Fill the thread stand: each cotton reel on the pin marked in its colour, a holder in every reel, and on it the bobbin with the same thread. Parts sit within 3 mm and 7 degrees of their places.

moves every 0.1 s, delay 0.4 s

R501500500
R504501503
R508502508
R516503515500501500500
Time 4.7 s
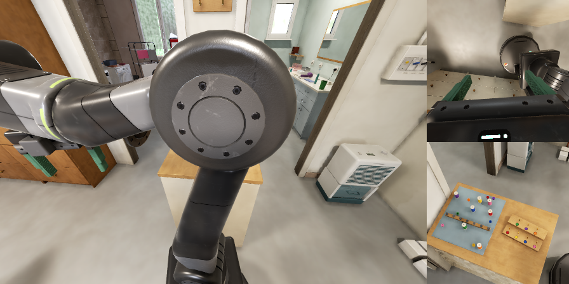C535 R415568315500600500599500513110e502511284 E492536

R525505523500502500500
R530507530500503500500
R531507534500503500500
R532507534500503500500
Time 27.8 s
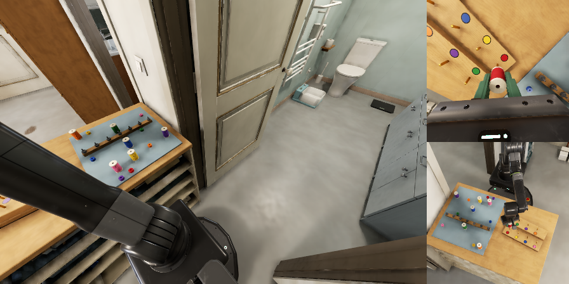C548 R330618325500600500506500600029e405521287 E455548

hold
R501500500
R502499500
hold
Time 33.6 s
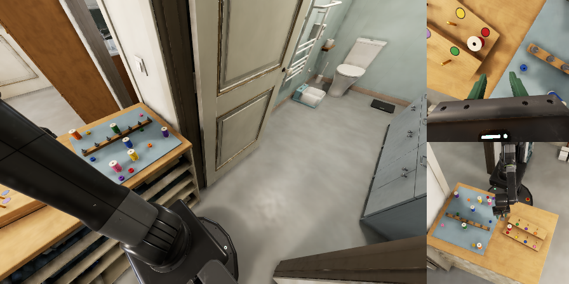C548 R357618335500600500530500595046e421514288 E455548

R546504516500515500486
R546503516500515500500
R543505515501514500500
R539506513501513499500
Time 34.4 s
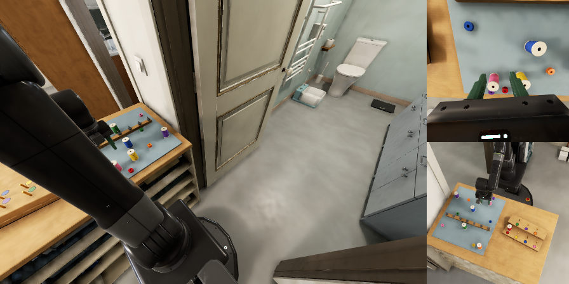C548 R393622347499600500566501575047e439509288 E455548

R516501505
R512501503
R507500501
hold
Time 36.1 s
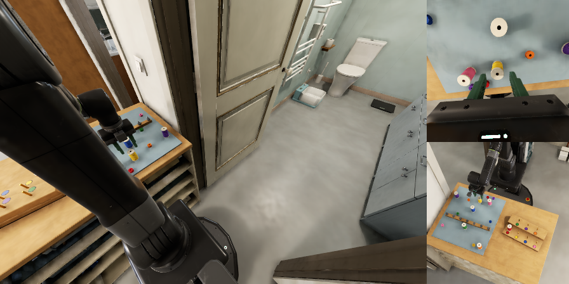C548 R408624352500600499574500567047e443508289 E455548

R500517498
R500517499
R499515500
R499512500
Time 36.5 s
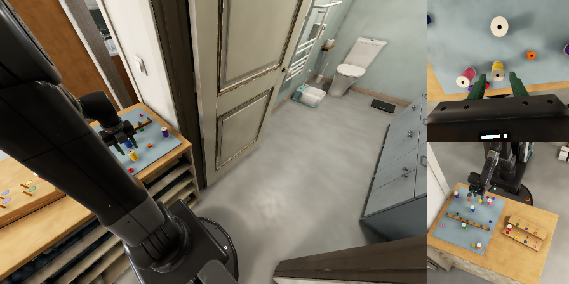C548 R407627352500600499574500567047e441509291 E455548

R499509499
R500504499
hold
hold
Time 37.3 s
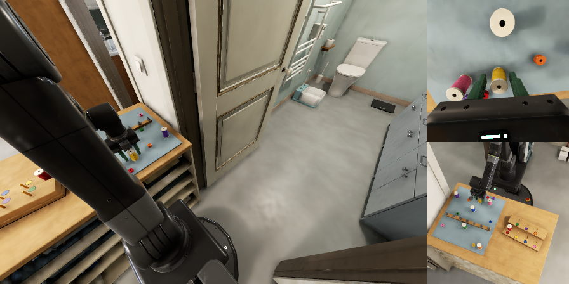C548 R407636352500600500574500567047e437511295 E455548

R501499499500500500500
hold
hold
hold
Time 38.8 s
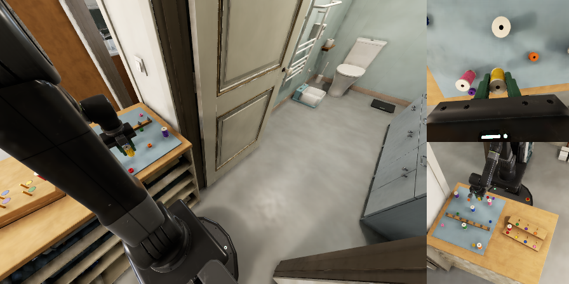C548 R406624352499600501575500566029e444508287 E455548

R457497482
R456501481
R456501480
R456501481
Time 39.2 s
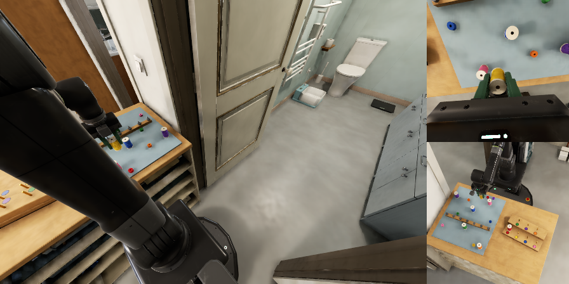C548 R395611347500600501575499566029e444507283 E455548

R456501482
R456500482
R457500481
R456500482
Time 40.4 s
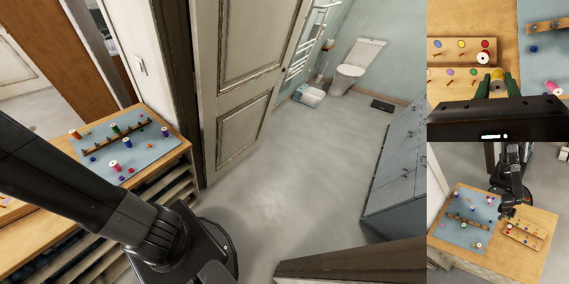C548 R337612323500600501575499566029e412517284 E455548

R482516491
R490518495
R495517498
R499513500
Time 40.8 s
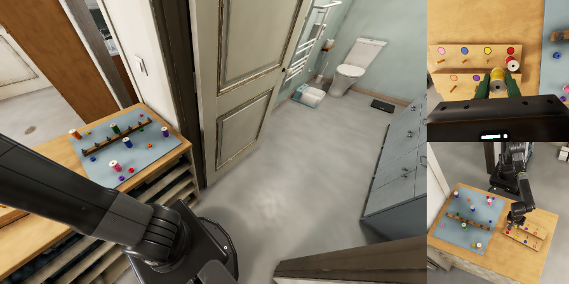C548 R321614316500600501575500566029e400524283 E455548

R501509501
R501504501
hold
R502499500
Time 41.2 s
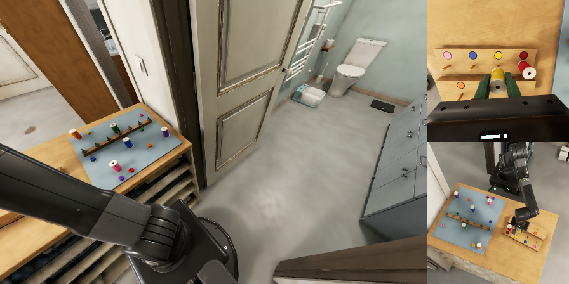C548 R316622314500600501575500566029e396527283 E455548

hold
hold
hold
hold
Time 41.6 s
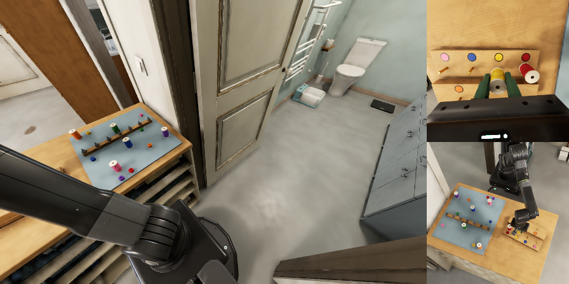C548 R316624314500600501575500566029e395527283 E455548

R502498500
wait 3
R503500501
R503501501
R503501501
R502502500
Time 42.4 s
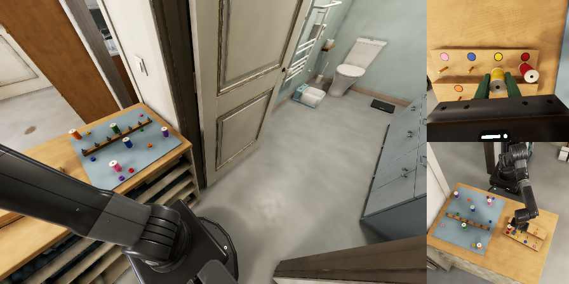C548 R316623314500600501575500566029e395527283 E455548

R501502500
R501502500
R501502500
R501504500
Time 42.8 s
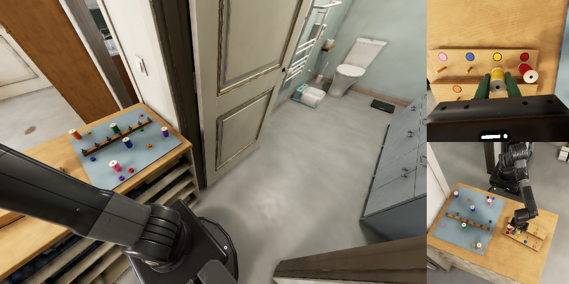C548 R317624315500600501575500567029e396527284 E455548

R502506500
R502507500
R502506500
R502508500
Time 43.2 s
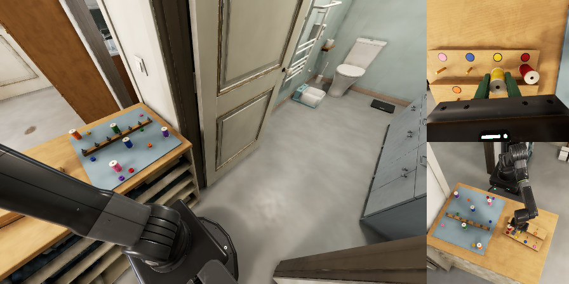C548 R317625315499600501575500567029e395528284 E455548

R502508500
R502508500
R502507500
R502505501
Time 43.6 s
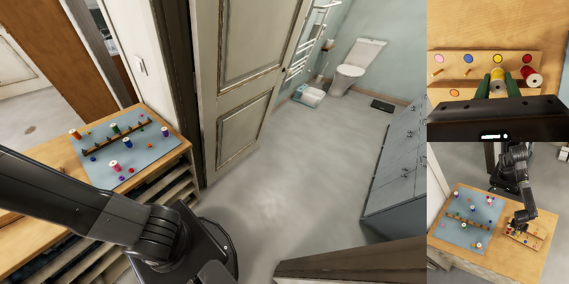C548 R317629314499600501575500566029e394528284 E455548

R502503501
hold
R502500500
hold
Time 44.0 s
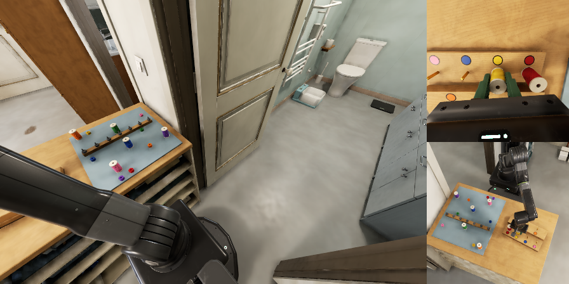C548 R317632315499600500575500567029e393529284 E455548

hold
R502499500500500500515
hold
hold
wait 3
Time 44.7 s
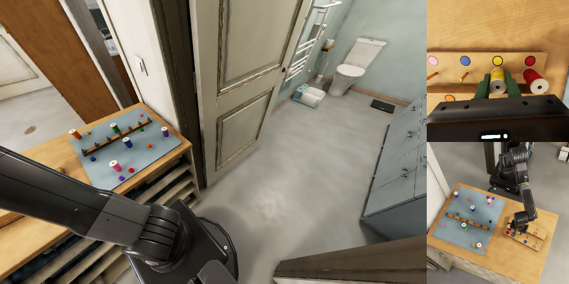C548 R317633314499600500575500567029e393529284 E455548

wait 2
R501491500
R501482500500500500505
R501473499
R504468500
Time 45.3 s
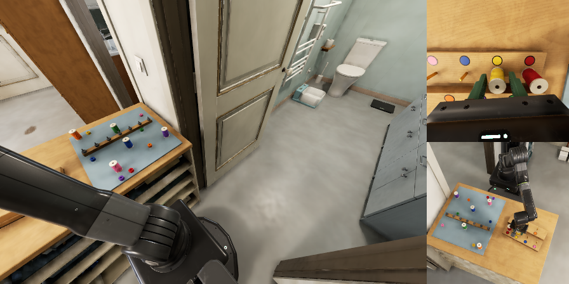C548 R317633314500600500575500566044e393529284 E455548

R513467508
R524470517500500500504
R534485524500500500497
R540499527
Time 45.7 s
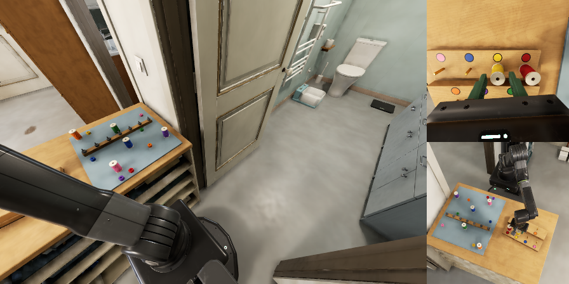C548 R317623314500600500575500567045e397526283 E455548

R542506529
R543506530
R542505530
R541505529
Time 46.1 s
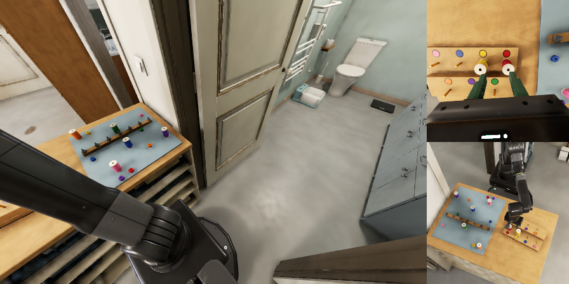C548 R330616324499600500575500567046e407520286 E455548

R541504528
R541504527
R541504528
R541504529
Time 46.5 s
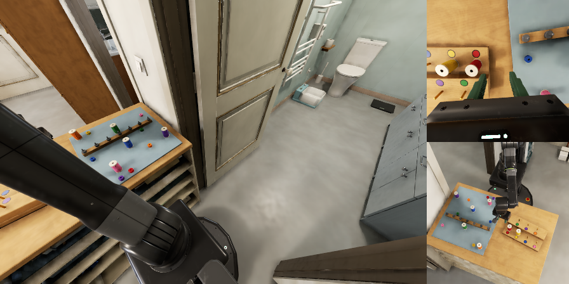C548 R348619337499600500575500567046e415517290 E455548

R540504529
R539504529500500499500
R538503528
R537502526
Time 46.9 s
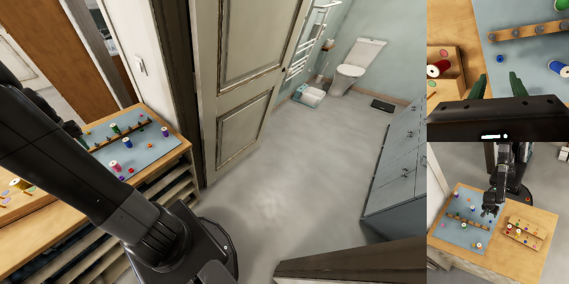C548 R365621349499600500575501567046e423514294 E455548

R533502523
R527503520
R522503516
R519502513
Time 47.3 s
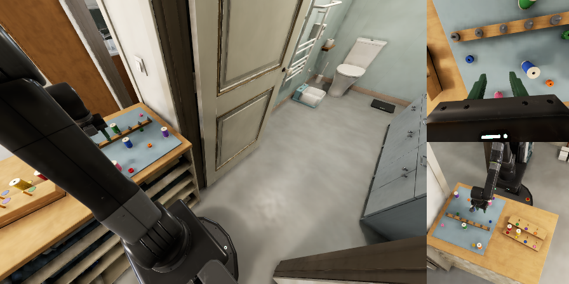C548 R381622361500600500575500567046e428514299 E455548

R515501510
R511501507
R506500503
hold
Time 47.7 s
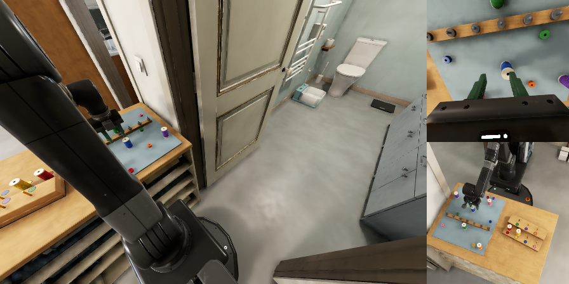C548 R391624369500600500575500567046e431514302 E455548

hold
hold
hold
hold
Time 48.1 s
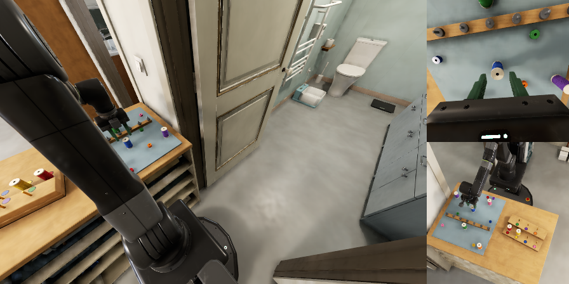C548 R394624371500600500575500567046e431514303 E455548

R500500499
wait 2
R500499499
hold
R500500499
R501505499
R501510498
R501515498
R501518499500499500500
R501518499
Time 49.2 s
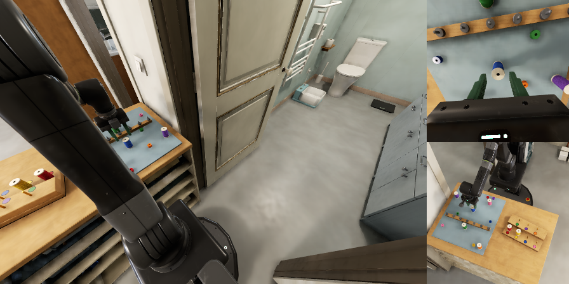C548 R394624371500600500575500567046e431514303 E455548

R500515499
R500511499
R500508499
hold
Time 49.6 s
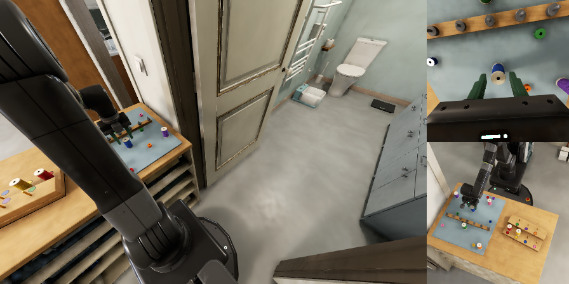C548 R394631370500600500574500567046e428516306 E455548

hold
R500499499500500500460
R500499499500500500460
R501500500500500500460
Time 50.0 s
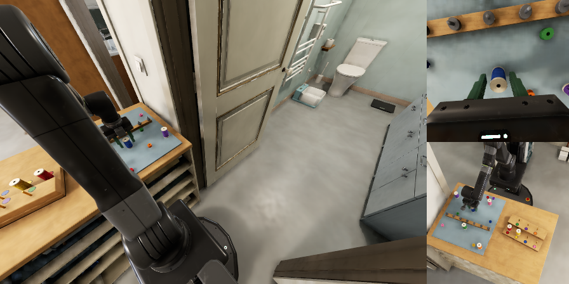C548 R394636370500600500574500567046e427517308 E455548

R501500500500500500460
R501499499500500500490
R500499499500500500490
R500500499500500500490
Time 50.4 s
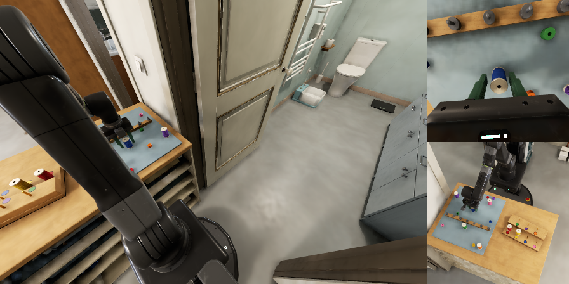C548 R394636370500600500574500567030e427517308 E455548

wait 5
R501492499
R501483500
R500473500
R499465500
R495459497
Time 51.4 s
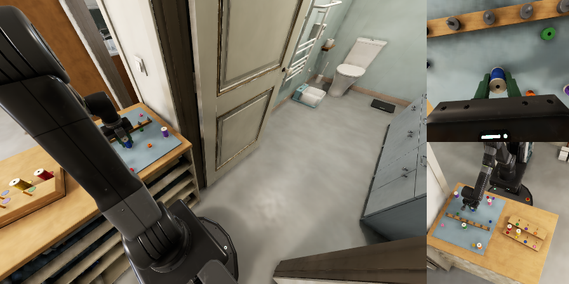C548 R394635370500600500574500567029e427517308 E455548

R490457493
R480468484
R470482475
R462492471
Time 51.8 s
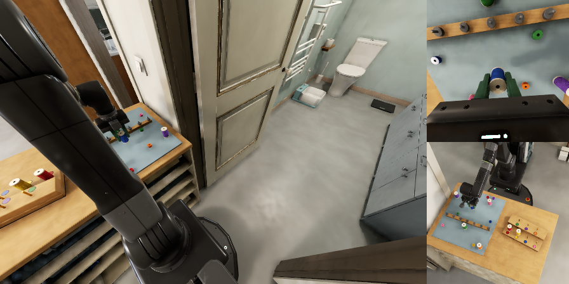C548 R393621370500600500574500567029e432514302 E455548

R460498469
R460500469
R461500469
R462500469
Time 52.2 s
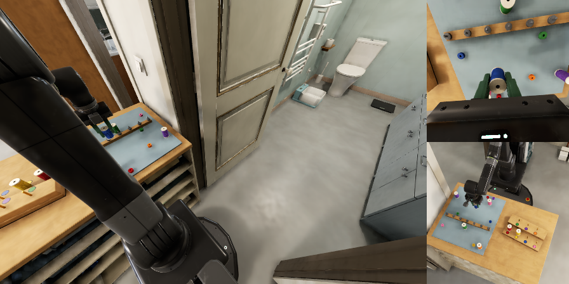C548 R381612361501600500574499567029e431512296 E455548

R463500470
R462500470
R461500469
R459500469
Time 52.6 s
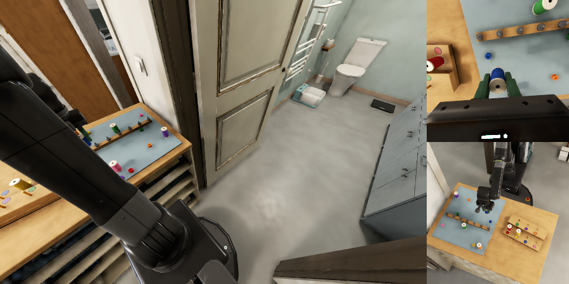C548 R364612348501600500574499567029e425513292 E455548

R459501470
R459501471
R459500472
R459499471
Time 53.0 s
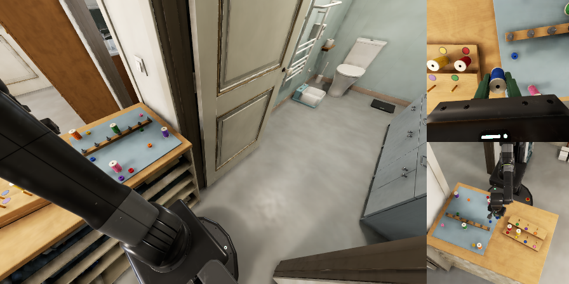C548 R344612333501600500574499567029e417516289 E455548

R460498469
R462498469
R463498471
R466500473
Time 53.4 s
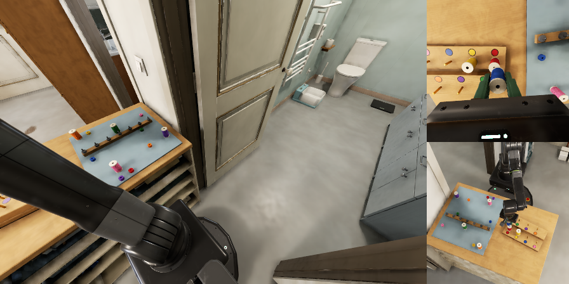C548 R328613323501600500574499567029e406521286 E455548

R469502475
R476509480
R483516486
R491519493
